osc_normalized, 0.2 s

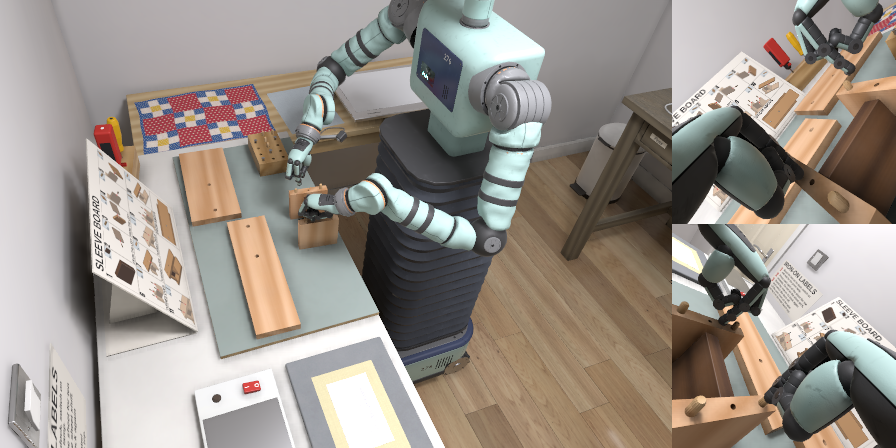R 431 0 988, 20 28 -94, 74 59 33, 0, tips 18 37 68, 16 31 100, 5 36 63. L 436 114 971, 24 -25 -94, -83 45 -33, 0, tips 17 -37 67, 16 -30 100, 5 -37 63. Base. Camera 746 980 1867, -29 -65 -70, -93 36 5

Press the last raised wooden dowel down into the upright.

[-0.120, 0.010, 0.045, 0.000, 0.000, 0.000, 1.00, 0.000, 0.000, 0.000, -0.010, 0.048, 0.028, 0.000, 0.000, 0.000, 0.003, -0.001, -0.001, 0.000, 0.000, 0.000, 1.00, 0.000, 0.000, 0.000, 0.000, 0.000, 0.000, 0.000, 0.000, 0.000, 0.000, 0.000, 0.000]
